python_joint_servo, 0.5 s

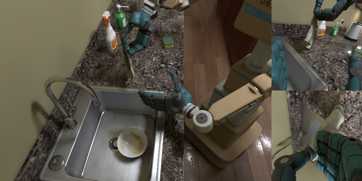R joints 16 45 112 -141 78 41, 612 -394 1100, 68 3 -73, -69 37 -63, 0, tips 0 -12 177, 43 11 183, 14 11 183, -14 11 183, -43 11 183. L joints 50 -4 22 93 -74 -8, 595 -168 989, -1 -99 -11, -97 -2 23, 156, tips 0 97 180, 43 -93 183, 14 -93 183, -14 -93 183, -43 -93 183. Torso joints 640. Camera 974 258 1650, -32 -56 -77, -81 58 -8
right.servo_j([0.281, 0.792, 1.947, -2.469, 1.363, 0.716])
right.gripper.move(0.000)
right.move_thumb(0.000, -0.012, 0.177)
right.move_index(0.043, 0.011, 0.183)
right.move_middle(0.014, 0.011, 0.183)
right.move_ring(-0.014, 0.011, 0.183)
right.move_little(-0.043, 0.011, 0.183)
left.servo_j([0.867, -0.074, 0.379, 1.619, -1.292, -0.138])
left.gripper.move(0.156)
left.move_thumb(0.000, 0.097, 0.180)
left.move_index(0.043, -0.093, 0.183)
left.move_middle(0.014, -0.093, 0.183)
left.move_ring(-0.014, -0.093, 0.183)
left.move_little(-0.043, -0.093, 0.183)
torso.move(0.640)

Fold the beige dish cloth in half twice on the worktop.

right.servo_j([0.280, 0.792, 1.948, -2.469, 1.363, 0.717])
right.move_thumb(0.000, 0.002, 0.171)
right.move_index(0.043, 0.005, 0.181)
right.move_middle(0.014, 0.005, 0.181)
right.move_ring(-0.014, 0.005, 0.181)
right.move_little(-0.043, 0.005, 0.180)
left.servo_j([0.868, -0.074, 0.378, 1.619, -1.292, -0.139])
